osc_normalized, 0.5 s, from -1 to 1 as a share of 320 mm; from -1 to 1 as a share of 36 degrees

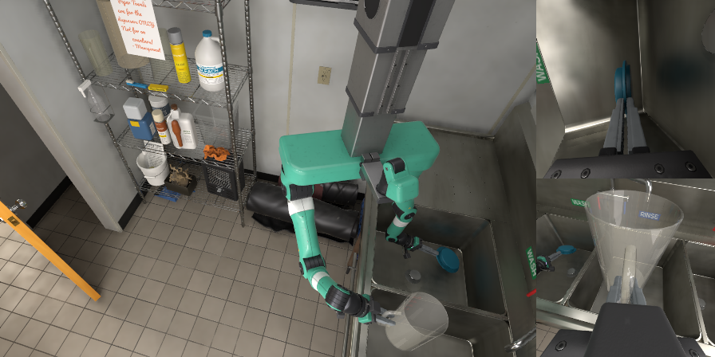R 449 31 1081, 20 78 -59, 97 -25 0, 13. L 83 534 690, 42 86 -29, -13 -26 -96, 4. Base. Camera 728 -422 2222, -63 10 -77, 16 99 0

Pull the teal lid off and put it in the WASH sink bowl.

[0.000, 0.000, -0.130, 0.000, 0.000, 0.000, 1.00, 0.000, 0.000, -0.132, 0.000, 0.000, 0.000, 1.00, 0.000, 0.000, 0.000]
